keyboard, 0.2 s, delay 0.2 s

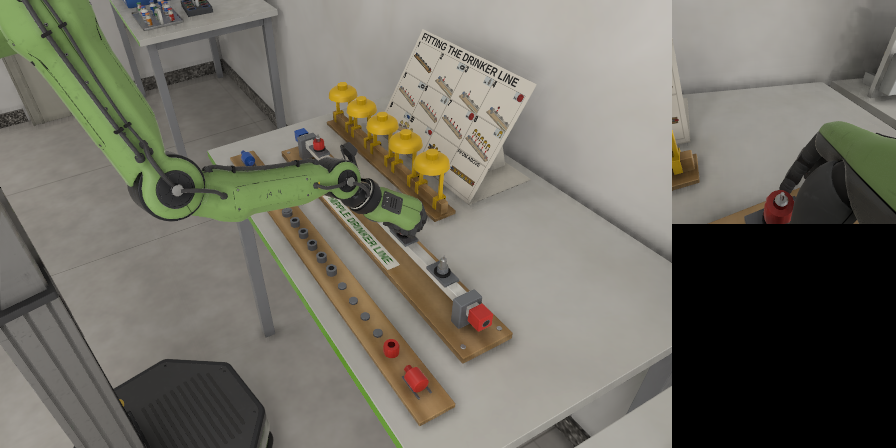R 91 686 824, 11 90 42, 97 0 -25, 19, tips 15 23 125, 15 70 125, 7 43 69, -10 41 61. Base. Camera 786, -4 63 77, 100 7 0

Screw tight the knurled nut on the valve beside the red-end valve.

> d1 r1 k6 q5 j1
